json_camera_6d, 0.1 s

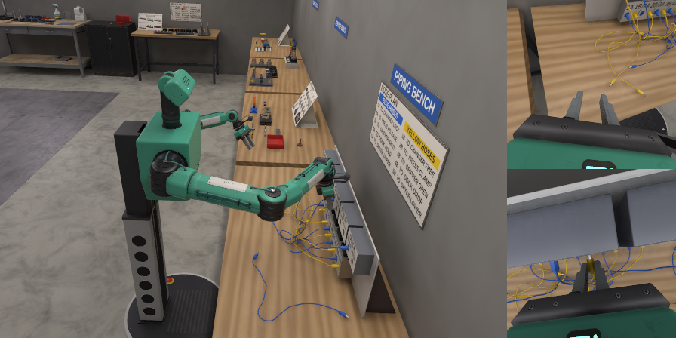R 340 164 1641, 24 85 47, -2 49 -87, 13. L -13 -134 2178, 53 84 16, -45 43 -79, 33. Base. Camera 1184, 3 -87 -50
{"right": {"position": [0.340, 0.164, 1.641], "rotation": [0.970, -0.199, -0.137, -0.021, 0.492, -0.870], "gripper": 0.013}, "left": {"position": [-0.013, -0.134, 2.178], "rotation": [0.724, -0.342, -0.599, -0.447, 0.429, -0.785], "gripper": 0.033}, "base": [0.000, 0.000, 0.000]}

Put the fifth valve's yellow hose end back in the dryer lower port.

{"right": {"position": [0.347, 0.164, 1.641], "rotation": [0.970, -0.200, -0.138, -0.023, 0.493, -0.870], "gripper": 0.000}, "left": {"position": [-0.013, -0.134, 2.178], "rotation": [0.724, -0.342, -0.599, -0.447, 0.429, -0.785], "gripper": 0.033}, "base": [0.000, 0.000, 0.000]}
